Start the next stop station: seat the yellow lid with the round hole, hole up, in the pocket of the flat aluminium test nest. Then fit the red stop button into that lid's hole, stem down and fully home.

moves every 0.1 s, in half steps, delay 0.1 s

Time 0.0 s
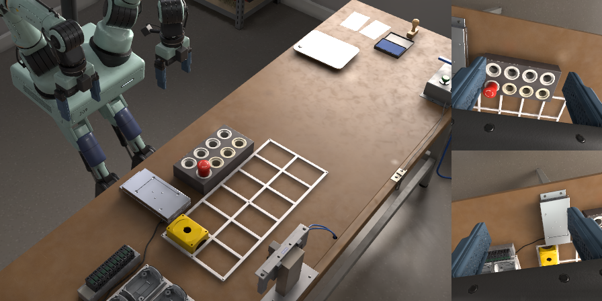C547 R405773542500600500563500577094e351717593 L464784590500600500564500577094e446724663

hold
R507508495498500499500
R521518486497500496500
R546538472495500493500
R570556455492500489500
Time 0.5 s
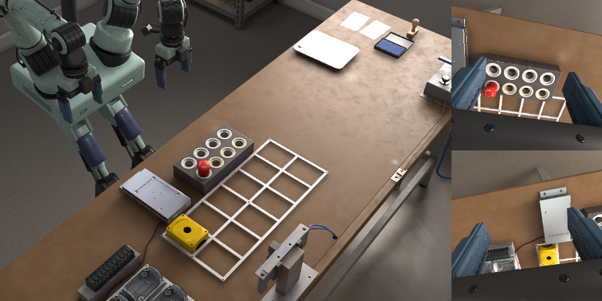C547 R407775540501600499564500577094e352717593 L464784590500600500564500577094e446724663

R593572442488500487500
R603582436488500485500
R608586434488500485500
R606588433486500484500
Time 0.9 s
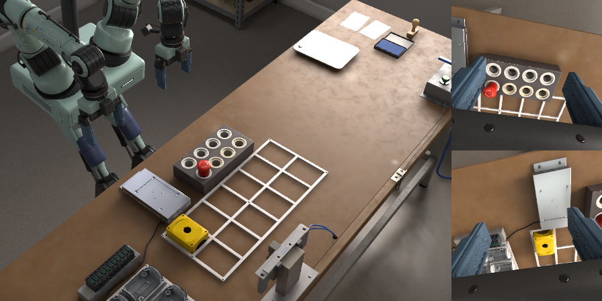C547 R424788530509599493563500577094e359722583 L464784590500600500564500577094e446724663

R607590431486500484500
R608592430486500484500
R609590428486500484500
R609588428486500484500
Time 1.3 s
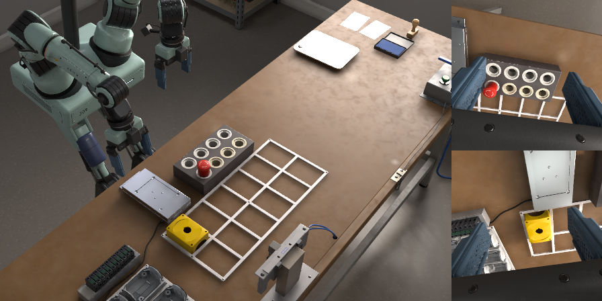C547 R444805517518597485564500577094e372732571 L464784590500600500564500577094e446724663

R606588433486500484500
R601592435486500484500
R587588444487500486500
R570582451490500488500
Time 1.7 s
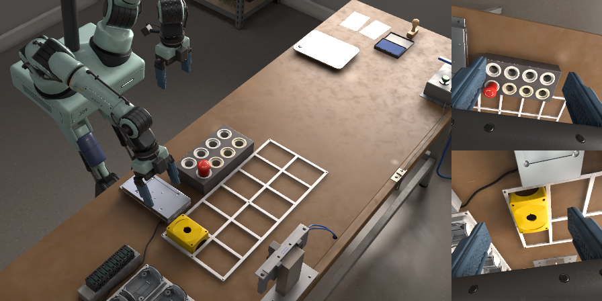C547 R463821505527593477563500577094e386748563 L464784590500600500564500577094e446724663

R548564464
R529548474496500495500
R514528487
hold
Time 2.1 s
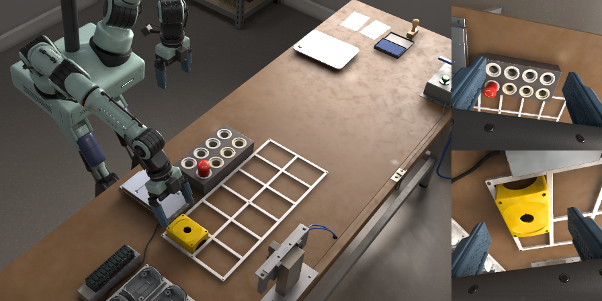C547 R471833499531592474563500577094e395762560 L464784590500600500564500577094e446724663

hold
hold
R504514493
R510530485
R516552481
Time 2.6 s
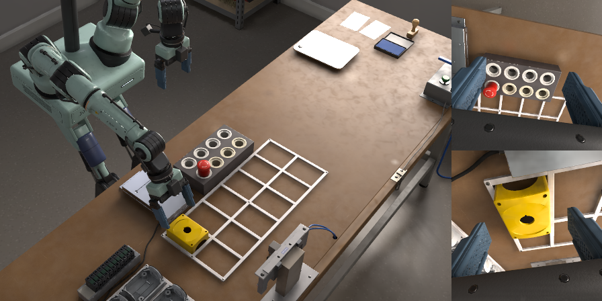C547 R472834498531591474563501577094e396764560 L464784590500600500564500577094e446724663

R520558479
R517552484
R513536488
R508518493
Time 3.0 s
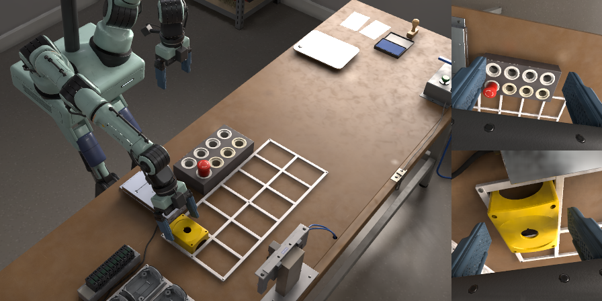C547 R475844495531591474563500577094e401776559 L464784590500600500564500577094e446724663

R504508497501500498460
R501504498500500500460
R501502498500500500460
R501502498500500500490
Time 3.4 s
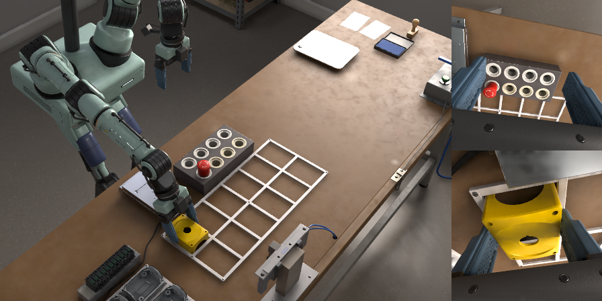C547 R476846494532591474563500577072e403780560 L464784590500600500564500577094e446724663

R500504500500500500490
R500502500500500500490
hold
hold
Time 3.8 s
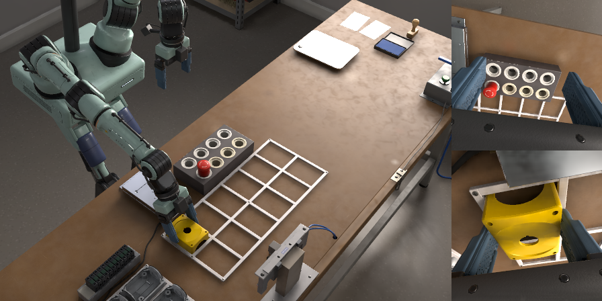C547 R476846494532591474563500577072e403780560 L464784590500600500564500577094e446724663

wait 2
R500486500
R500464500
R497432505
R493416514
R481430533
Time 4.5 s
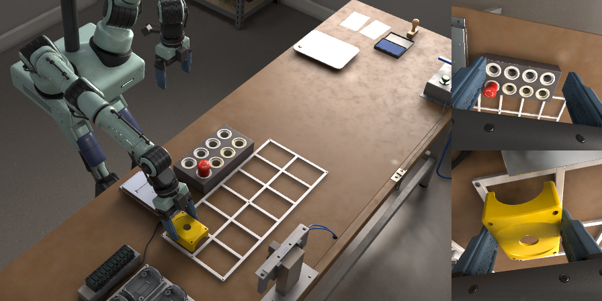C547 R476841494532591474563500577072e402777560 L464784590500600500564500577094e446724663

R466458548
R455478562e434396506
R441488580
R434494599
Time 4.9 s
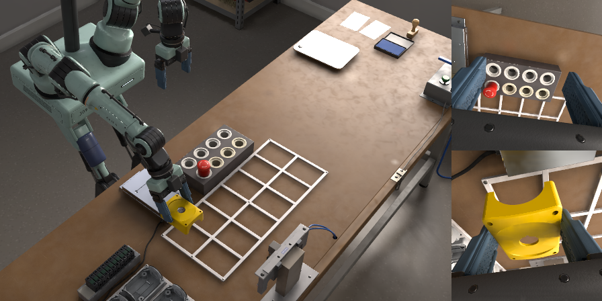C547 R470831502532591474563500577072e394759561 L464784590500600500564500577094e446724663

R426502610
R426506610
R438516594
R454530568
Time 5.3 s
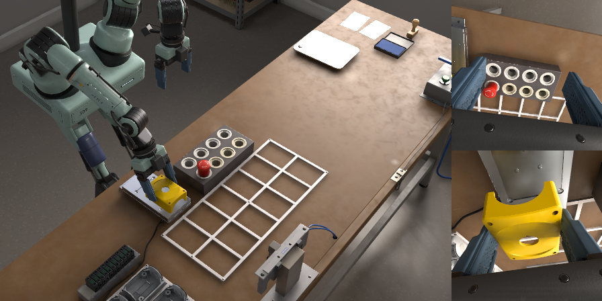C547 R458830520532591473563500577072e382740568 L464784590500600500564500577094e446724663

R475538539502500501500
R491534518
R499522506
hold
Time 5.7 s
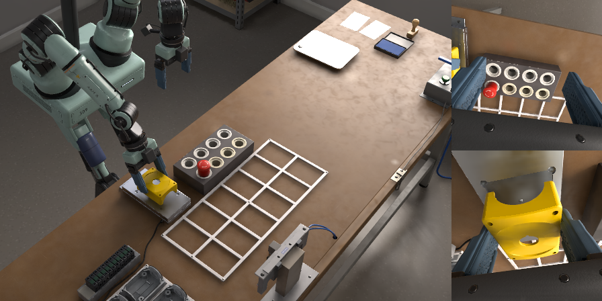C547 R452836529532591474563500577072e380736571 L464784590500600500564500577094e446724663

R500502500
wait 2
R499504497
R497508496
R497510496
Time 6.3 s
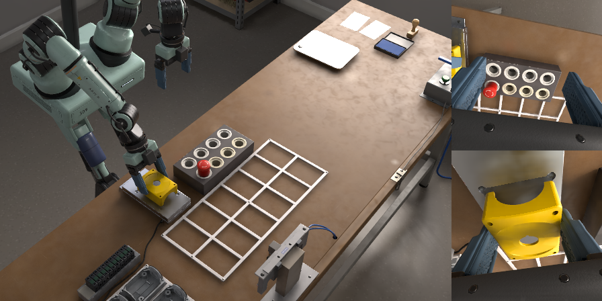C547 R452837530532591474563500577072e381736571 L464784590500600500564500577094e446724663

R496508498500498500500
R498508499
R498508499
R500506500
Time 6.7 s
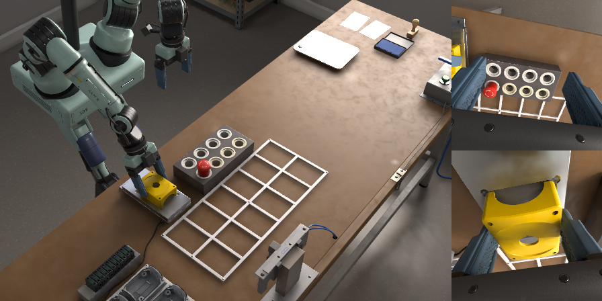C547 R451839529532591474563500578072e381737570 L464784590500600500564500577094e446724663

hold
hold
R500502500501500498518
hold
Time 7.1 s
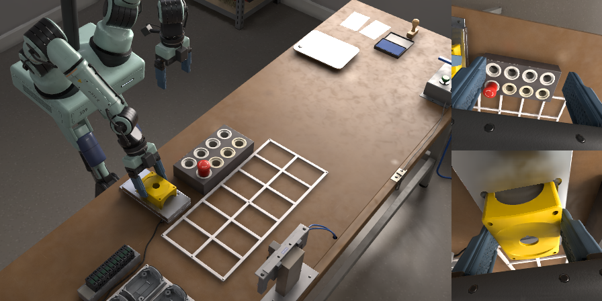C547 R451839529532591474563500578077e382737570 L464784590500600500564500577094e446724663

hold
R500500500500500500500
R500498500 L504506493
L509514482499500497500
